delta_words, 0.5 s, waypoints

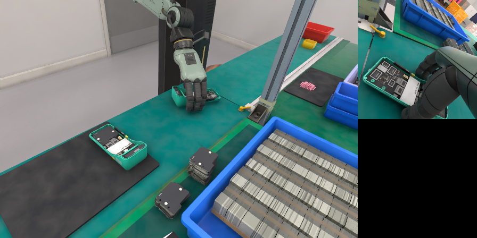R 77 447 662, 0 100 0, 33 0 -94, 86, tips 19 3 149, 27 108 150, 5 108 150, -16 109 145. Camera 460, 4 64 77, 100 -7 0

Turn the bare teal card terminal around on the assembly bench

R right 0 tipaway 0 close 3t500497500i500495500m500493500r500493500
